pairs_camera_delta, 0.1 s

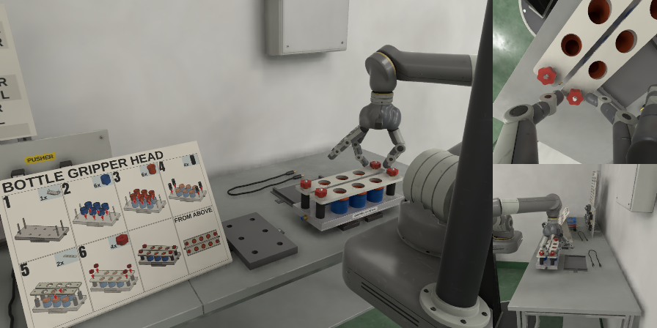R 386 -10 1091, 4 93 35, -91 -11 39, 39, tips 0 -33 176, 30 125 157, 0 30 178, -30 125 157. Base. Camera 524, -4 -93 -36

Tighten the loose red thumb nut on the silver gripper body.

position x=+0 y=+1 z=+1 rotation rx=-0.7 ry=-18.5 rz=-7.1 grip=+1 thumb thumb_x=+0 thumb_y=+0 thumb_z=+0 index index_x=+0 index_y=+0 index_z=+1 middle middle_x=+0 middle_y=+0 middle_z=+0 ring ring_x=+0 ring_y=+0 ring_z=+0 | base forward=+0 left=+0 turn_left=+0.0
